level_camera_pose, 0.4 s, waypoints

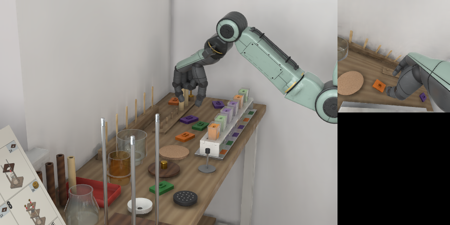R 69 552 1575, 0 100 -1, -77 1 63, 25, tips 20 26 148, 20 87 150, 8 52 89, -13 49 80. Base. Camera 681, 0 35 94, 100 -1 0
R517638644500600499423501563025t500500500i500500500m500500500r500500500 B500500500

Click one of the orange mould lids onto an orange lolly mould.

R515645645500600500422500563024i500499500
